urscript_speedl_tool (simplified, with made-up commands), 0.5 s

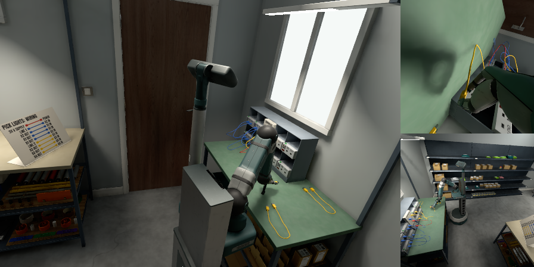R 582 855 1203, 88 44 20, -30 17 94, 4, tips 16 33 124, 16 58 126, 7 44 63. Base. Camera 918, 4 41 91, 100 -10 0

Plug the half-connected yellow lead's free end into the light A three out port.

speedl(in_tool([-0.022, -0.005, -0.011, 0.00, 0.00, 0.00]), a=5)
rq_move(255)
set_thumb([0.000, 0.000, 0.000])
set_index([0.000, 0.000, 0.000])
set_middle([0.000, 0.000, 0.000])
set_base([0.000, 0.000, 0.000])
